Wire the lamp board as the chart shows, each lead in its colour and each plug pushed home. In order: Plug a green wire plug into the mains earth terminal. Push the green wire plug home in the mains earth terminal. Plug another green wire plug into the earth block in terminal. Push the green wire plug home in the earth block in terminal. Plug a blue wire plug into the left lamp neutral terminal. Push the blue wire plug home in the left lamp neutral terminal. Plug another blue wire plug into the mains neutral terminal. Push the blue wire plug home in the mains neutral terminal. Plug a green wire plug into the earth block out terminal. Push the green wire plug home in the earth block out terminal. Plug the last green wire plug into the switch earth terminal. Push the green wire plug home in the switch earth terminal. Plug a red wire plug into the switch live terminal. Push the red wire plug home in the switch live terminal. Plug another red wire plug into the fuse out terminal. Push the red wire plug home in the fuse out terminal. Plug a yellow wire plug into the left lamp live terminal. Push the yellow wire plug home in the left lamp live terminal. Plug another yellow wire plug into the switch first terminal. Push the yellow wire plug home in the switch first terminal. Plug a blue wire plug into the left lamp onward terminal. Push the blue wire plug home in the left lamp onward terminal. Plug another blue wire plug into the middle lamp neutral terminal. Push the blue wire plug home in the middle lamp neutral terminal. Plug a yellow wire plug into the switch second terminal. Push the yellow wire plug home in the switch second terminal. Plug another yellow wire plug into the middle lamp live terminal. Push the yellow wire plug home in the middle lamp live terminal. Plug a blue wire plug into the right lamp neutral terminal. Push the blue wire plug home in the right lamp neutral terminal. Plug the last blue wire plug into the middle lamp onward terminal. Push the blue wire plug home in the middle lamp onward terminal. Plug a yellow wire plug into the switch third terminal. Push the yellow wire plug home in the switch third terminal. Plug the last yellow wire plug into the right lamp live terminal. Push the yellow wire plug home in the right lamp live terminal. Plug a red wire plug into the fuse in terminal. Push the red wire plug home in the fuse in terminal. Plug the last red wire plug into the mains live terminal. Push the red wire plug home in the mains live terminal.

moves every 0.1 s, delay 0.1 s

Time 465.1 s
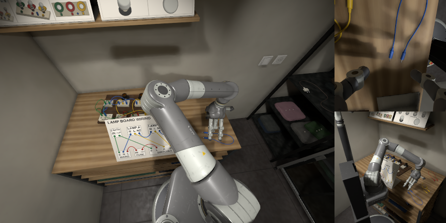C555 R571693359490599488498488401081t500446676i530625657m500551678r470623659e494591327 E516555

R504521497
R501507499
R500500500500500500500
hold
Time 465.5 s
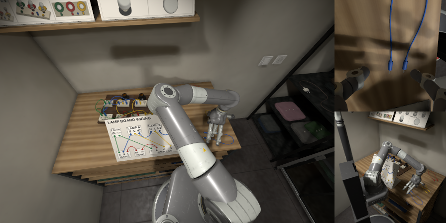C555 R574703357488599489489488401081t500446676i530625657m500551678r470623659e497598331 E516555

R500501500t500503500m500497500r500502498
R498509498t500510493m500489491
R496519496500501500500t500512489m500488488
R496525496500502500500t500512486m500487483
